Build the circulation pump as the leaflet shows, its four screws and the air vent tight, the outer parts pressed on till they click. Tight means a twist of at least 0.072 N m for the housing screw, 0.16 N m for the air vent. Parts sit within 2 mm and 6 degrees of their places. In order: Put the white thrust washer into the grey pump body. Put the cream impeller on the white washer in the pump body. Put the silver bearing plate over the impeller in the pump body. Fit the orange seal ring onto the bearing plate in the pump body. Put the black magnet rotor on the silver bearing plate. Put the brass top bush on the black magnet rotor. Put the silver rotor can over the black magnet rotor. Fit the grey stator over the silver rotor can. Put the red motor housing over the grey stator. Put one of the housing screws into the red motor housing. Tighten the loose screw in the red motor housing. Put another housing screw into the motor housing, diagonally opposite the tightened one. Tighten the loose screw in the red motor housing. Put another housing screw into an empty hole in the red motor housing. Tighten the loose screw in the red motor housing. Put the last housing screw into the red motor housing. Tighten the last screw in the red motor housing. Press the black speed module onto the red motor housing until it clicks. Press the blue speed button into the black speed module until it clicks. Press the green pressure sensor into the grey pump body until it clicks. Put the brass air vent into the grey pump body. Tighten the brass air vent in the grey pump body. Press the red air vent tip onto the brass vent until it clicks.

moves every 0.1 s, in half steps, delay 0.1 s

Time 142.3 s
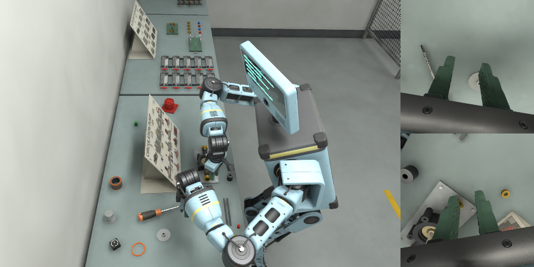C544 R528778470500600500446500416022e521714547 L500778426500600500495500400034e542734362

R488496532500500500540 L475516487
R475492566500500500540 L451532471
R465490588500500500540 L436544463
R462490596500500500534 L431548462
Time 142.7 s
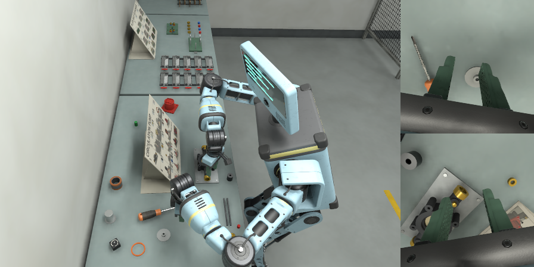C544 R524777479500600499446499416049e521713555 L493783422500600500495500400034e542736362

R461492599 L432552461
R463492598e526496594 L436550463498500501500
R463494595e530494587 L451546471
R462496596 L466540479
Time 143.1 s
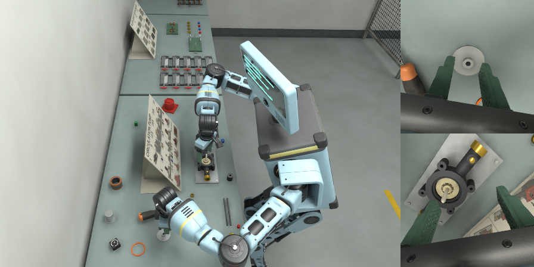C544 R516775501500600499446499416076e525713576 L479794415501600500495500400034e539740365

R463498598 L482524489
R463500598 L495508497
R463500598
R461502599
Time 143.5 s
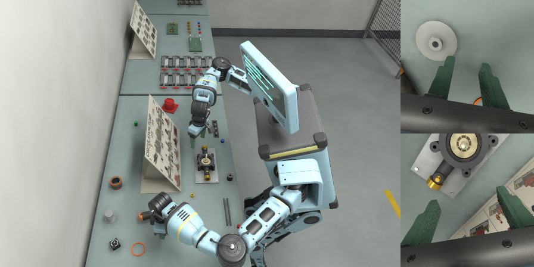C544 R507775523500600499446499416076e533715594 L475798413500600500495500400034e538742367

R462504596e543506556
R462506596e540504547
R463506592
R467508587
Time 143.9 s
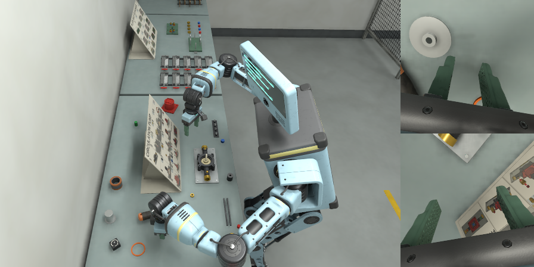C544 R499776544500600499446499416076e542717607 L475798413500600500495500400034e538742367

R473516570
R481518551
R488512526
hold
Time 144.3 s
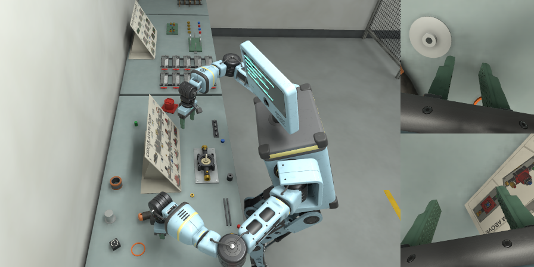C544 R493779558500600499446500416076e548720613 L475798413500600500495500400034e538742367

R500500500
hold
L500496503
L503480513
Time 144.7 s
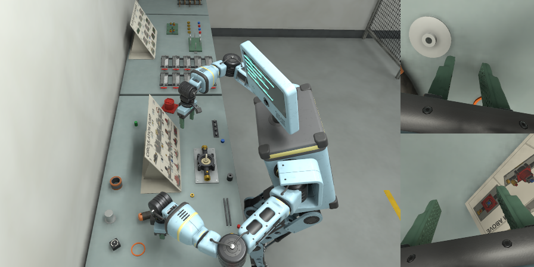C544 R493779558500600500446500416076e548720613 L475798413500600500495500400034e538742367

L508466525
L514482544
L517508557e483502517
L516522552
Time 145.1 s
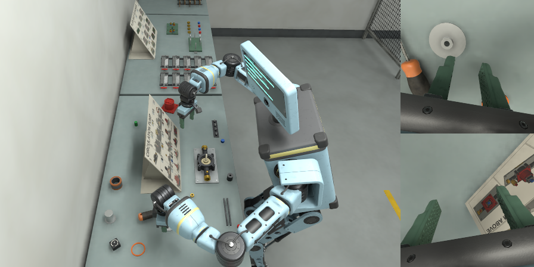C544 R493779558500600500446500416076e548720613 L478794420500600500495500400034e537741368

L511524538
L507516520
hold
L500500500
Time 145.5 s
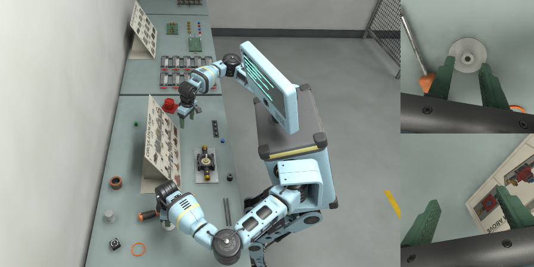C544 R493779558500600500446500416076e548720613 L480798427500600500495500400034e534742371

hold
L500502500
L500514500
L502526499500500500492
L502530499
L499526498
